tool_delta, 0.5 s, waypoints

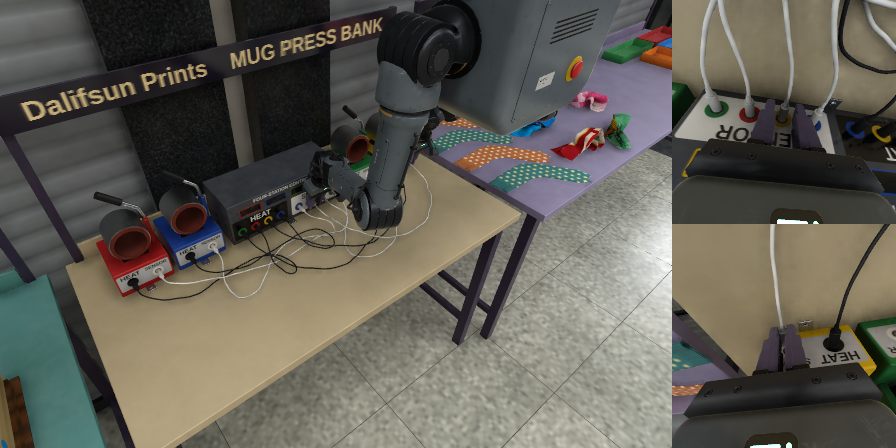R 280 879 1352, -16 97 21, -79 0 -61, 10. L -72 880 1106, -22 93 28, -79 0 -61, 26. Base. Camera 1730, 0 66 75, 100 0 0

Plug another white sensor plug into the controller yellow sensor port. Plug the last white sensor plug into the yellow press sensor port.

R492501502500500501490 L500500500 B500500500
